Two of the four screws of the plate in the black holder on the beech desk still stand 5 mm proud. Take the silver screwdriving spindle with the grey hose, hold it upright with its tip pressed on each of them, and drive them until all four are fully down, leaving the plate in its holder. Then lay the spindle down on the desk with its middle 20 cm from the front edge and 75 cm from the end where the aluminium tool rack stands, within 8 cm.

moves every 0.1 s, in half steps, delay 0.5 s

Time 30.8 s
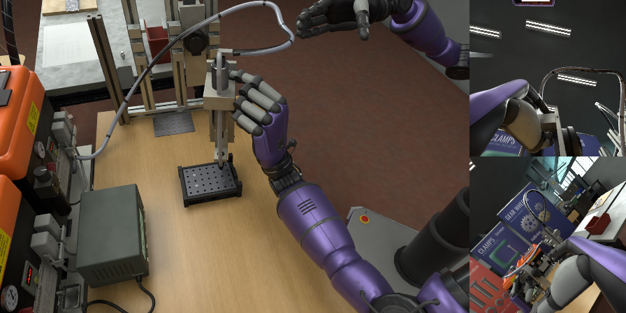C548 R584621495456509411410500545168t526482716i537682718m507683719r478684713l451681680e753680548 L504629425422460549472591529025t509457717i528391717m511421610r482425598l461426589e595668288

L503474461
L503484455
L503484457
L506484469
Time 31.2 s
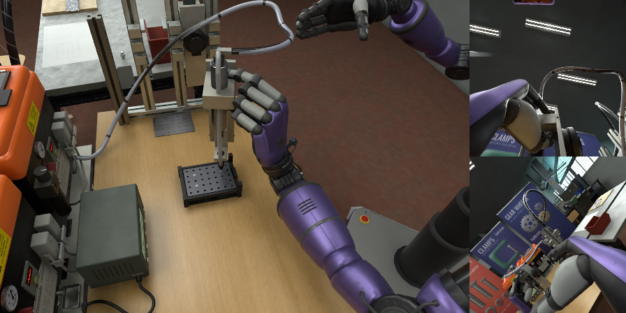C548 R584622495456509411410500544168t526482716i537682718m507683719r478684713l451681680e753681548 L504626424422461549473592530025t509458717i528392716m511421610r482425597l461426588e594667286

L508486481
L507492491t515461491
L508494497
L508490499
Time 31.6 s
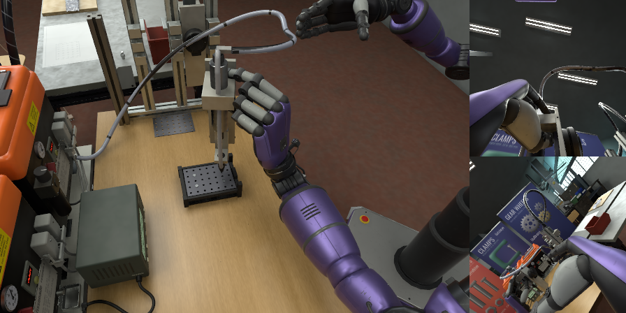C548 R584622495456509411410500544168t526482716i537682718m507683719r478684713l451681680e753681548 L504624417422462550473592529025t509458717i528393716m511421610r482425597l461426588e595664278

hold
hold
Lt510456489i501511497
hold
